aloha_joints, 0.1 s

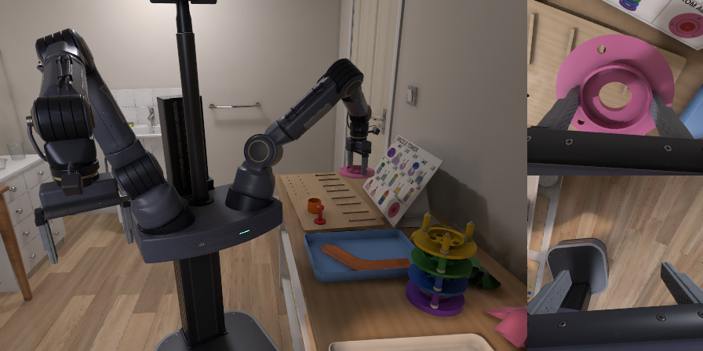R joints 3 9 -8 95 -19 73 -5, 410 -343 1099, 0 0 -100, 0 -100 0, 110. L joints 41 32 -74 94 43 61 -43, 47 642 953, 0 1 -100, 99 -17 0, 84. Torso joints 549. Base. Camera 1019 -336 1410, -82 46 -34, 50 87 -3
[0.718, 0.563, -1.287, 1.636, 0.749, 1.058, -0.750, 0.76, 0.047, 0.155, -0.134, 1.665, -0.339, 1.275, -0.087, 1.00, 0.549, 0.000, 0.000, 0.000]

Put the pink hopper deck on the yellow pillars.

[0.487, 0.522, -1.356, 1.696, 0.663, 1.033, -0.662, 0.67, 0.048, 0.155, -0.134, 1.665, -0.338, 1.275, -0.089, 1.00, 0.549, 0.000, 0.000, 0.000]
